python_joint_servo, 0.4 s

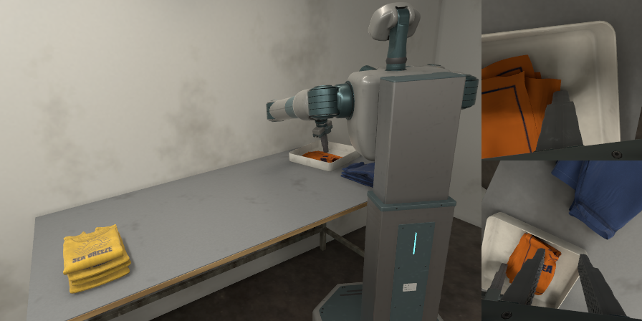R joints 90 22 -82 131 82 -93 51, 451 -9 221, 19 13 -97, -83 54 -9, 50. L joints 76 21 -91 75 77 -67 -82, 731 58 20, 16 -19 -97, 65 -72 25, 0. Torso joints 716. Base. Camera -1105 536 665, 94 1 -34, -2 -100 -8
right.servo_j([1.573, 0.380, -1.432, 2.290, 1.439, -1.615, 0.896])
right.gripper.move(0.050)
left.servo_j([1.327, 0.364, -1.585, 1.315, 1.340, -1.166, -1.436])
left.gripper.move(0.000)
torso.move(0.716)
base.move(0.000, 0.000, 0.000)

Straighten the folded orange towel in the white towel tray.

left.servo_j([1.323, 0.403, -1.583, 1.352, 1.337, -1.167, -1.437])
